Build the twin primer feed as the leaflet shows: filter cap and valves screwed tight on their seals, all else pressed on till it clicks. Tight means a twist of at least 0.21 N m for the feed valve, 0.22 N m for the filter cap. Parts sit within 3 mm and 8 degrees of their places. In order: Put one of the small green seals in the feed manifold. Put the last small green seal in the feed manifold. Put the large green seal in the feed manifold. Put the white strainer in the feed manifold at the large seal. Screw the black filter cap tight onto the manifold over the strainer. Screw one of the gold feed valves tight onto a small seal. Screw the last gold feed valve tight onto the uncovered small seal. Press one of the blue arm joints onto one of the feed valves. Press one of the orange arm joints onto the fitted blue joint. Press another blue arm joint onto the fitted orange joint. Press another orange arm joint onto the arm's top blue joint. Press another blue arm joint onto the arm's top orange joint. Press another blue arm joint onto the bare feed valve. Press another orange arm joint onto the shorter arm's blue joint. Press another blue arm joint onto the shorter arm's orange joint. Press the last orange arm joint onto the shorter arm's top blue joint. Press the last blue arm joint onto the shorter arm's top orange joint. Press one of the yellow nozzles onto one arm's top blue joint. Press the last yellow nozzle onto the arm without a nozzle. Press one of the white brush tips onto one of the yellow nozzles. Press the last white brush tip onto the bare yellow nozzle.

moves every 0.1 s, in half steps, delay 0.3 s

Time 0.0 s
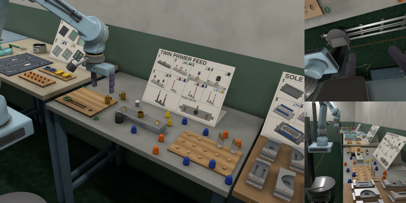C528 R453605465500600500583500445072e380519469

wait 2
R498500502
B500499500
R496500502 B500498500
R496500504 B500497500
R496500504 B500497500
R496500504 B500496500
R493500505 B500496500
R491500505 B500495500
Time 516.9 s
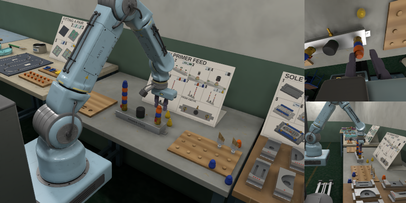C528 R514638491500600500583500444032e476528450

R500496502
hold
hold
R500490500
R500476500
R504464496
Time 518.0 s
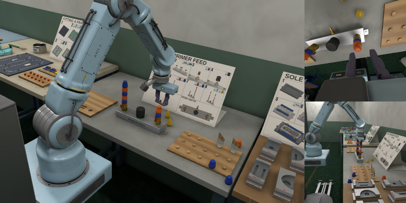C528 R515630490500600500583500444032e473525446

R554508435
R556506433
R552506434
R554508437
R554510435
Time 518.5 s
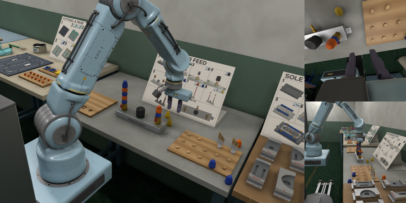C528 R530631472500600500583501444032e480525438

R554510433
R552508434
R554508435
R554506433
R552508434
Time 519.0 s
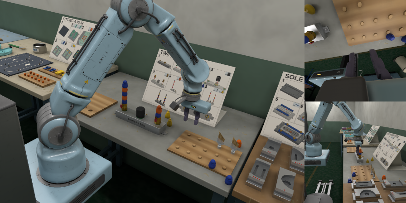C528 R543633456499600500583501444032e487528432

R552508436
R550514438
R538534453
R523554472
R511558489
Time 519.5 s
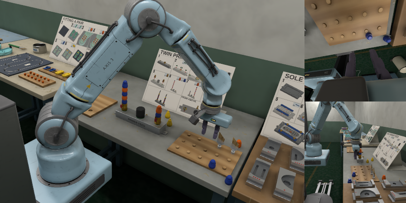C528 R560635437500600500583501444032e499534423

R502550498
R500540502
R500530502
R500514500
hold
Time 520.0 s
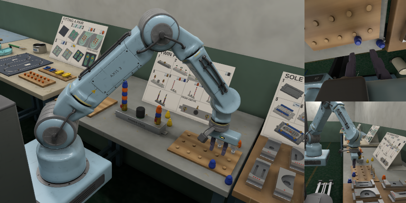C528 R564648431499600500583501444032e507541422

R500500500
hold
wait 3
R500504500
R500506500
R500510502
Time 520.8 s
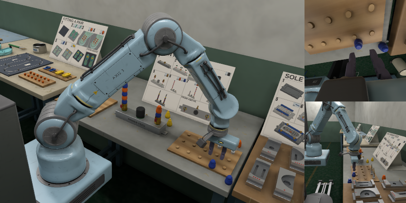C528 R564651432500600500583500444032e508542422

R500514502
R500516502
R500518502
R502518502
R502518502
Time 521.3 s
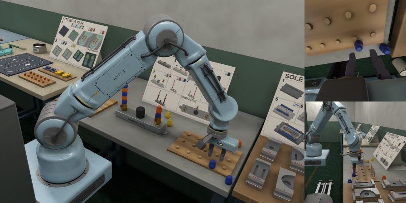C528 R564654432500600500583500444032e509543422

R500516500
R500514500
R500510500
R500508500
hold
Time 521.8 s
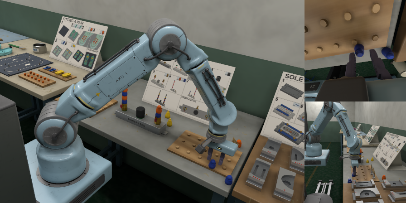C528 R564659432500600500583501444032e512546423

hold
hold
R500500500500500500490
hold
hold
hold
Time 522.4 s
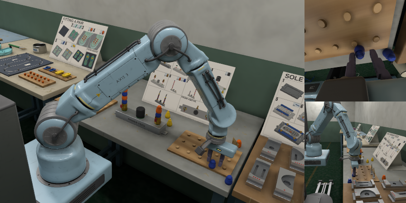C528 R564660432500600500583500444032e512547423

R500500500500500500486
hold
hold
hold
hold
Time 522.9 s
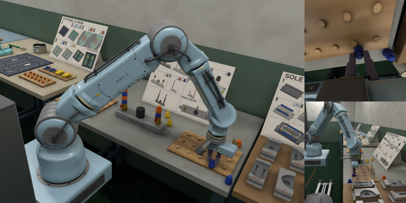C528 R564660432500600500583500444017e512547423

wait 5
R500490500
R500478500
R502464500
R502452498
R500438498
R500428498
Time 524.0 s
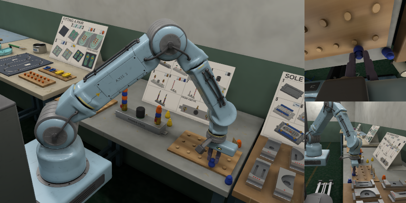C528 R564657432500600500583500444017e511545423

R500422500
R495420506
R482432522
R466450541
R453468554
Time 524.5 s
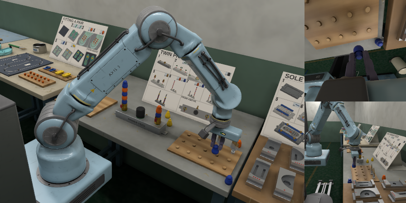C528 R564638432500600500583500444017e500535421

R446480559
R446488563
R446490565
R446490563
R446490565
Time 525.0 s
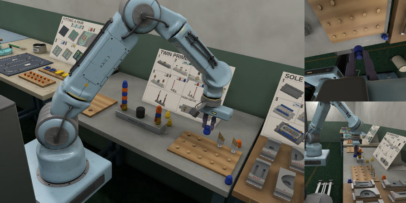C528 R555628443500600500583500444017e491528425

R446490563
R446492563
R446490563
R446490565
R446490565
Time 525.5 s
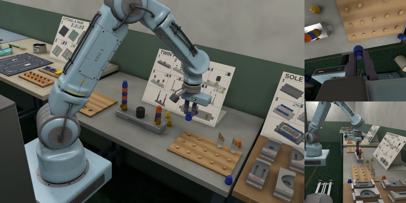C528 R538625462500600500583500444017e480523433

R446490565
R448490560
R453492556
R459494551
R468498543
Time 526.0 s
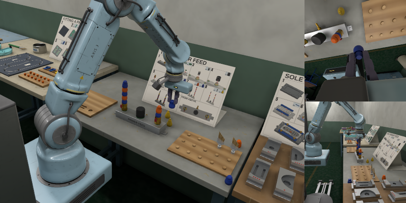C528 R525622478500600500583500444017e473522438

R480504526
R489512513
R495510506
hold
hold
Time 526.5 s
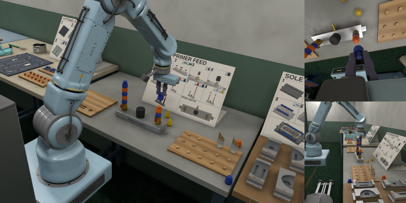C528 R515621490500600500583500444017e469522442

hold
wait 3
R500504498
R500508498
R502512500
R502514500
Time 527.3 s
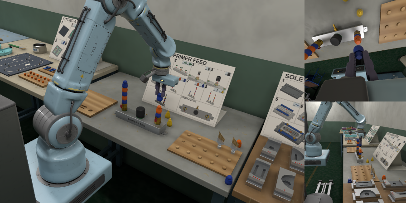C528 R514622490500600500583500444017e470522443

R500516500
R500516500
R500516500
R500514500
R500508500
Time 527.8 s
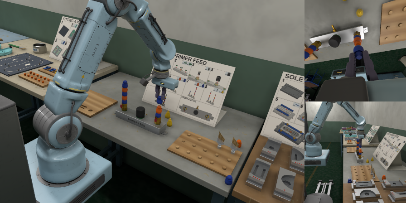C528 R514626490500600500583501444017e471523444

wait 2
R500500500
R500502500
R500504500
R500504500
R500504500
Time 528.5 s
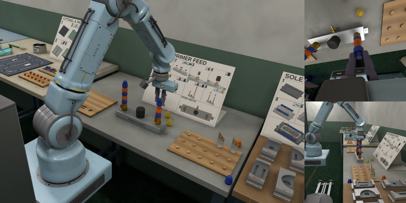C528 R514629490500600500583500444017e472524445

R500504500
R500504500
R500504500
R500504500
R500504500
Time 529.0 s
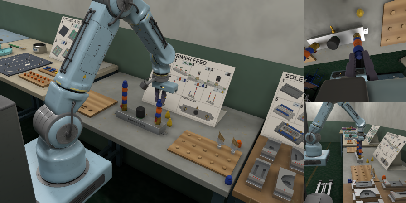C528 R515630490500600500583500444017e473524446

R500504500
hold
hold
R498502498
R498504498
R500504500
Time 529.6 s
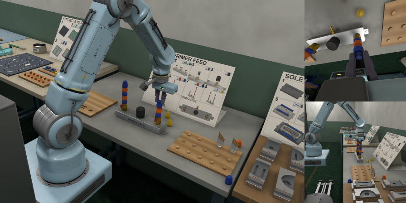C528 R515631490500600500583500444017e473525446

R500506500
hold
R500508498
R500510500
R500510500
R500512500
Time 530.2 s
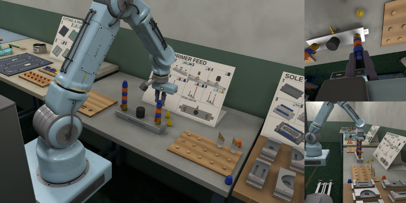C528 R515631490500600501583500444017e473525446

R500514500
R500514500
R500514500
R500516500
R500518498
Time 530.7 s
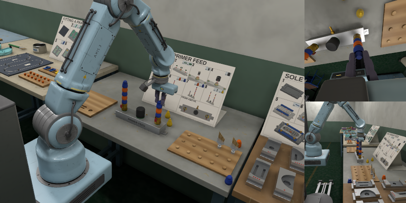C528 R515632490500600501583500444017e474525447

R500518498
hold
R500516498
R500518498
R500520498
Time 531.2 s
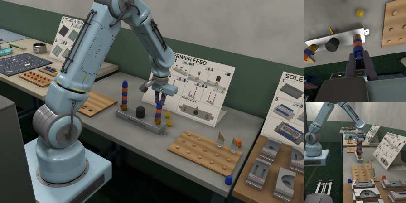C528 R515633490500600501583500444017e474525447

hold
R500522498
R500524498
R500526498
R502502502500500500500
R500502500
hold
R500502498
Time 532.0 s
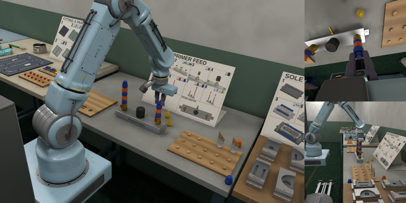C528 R515633490501600501583500444017e474526447

hold
hold
R500502498498500502500
R500500498
R500498498
hold
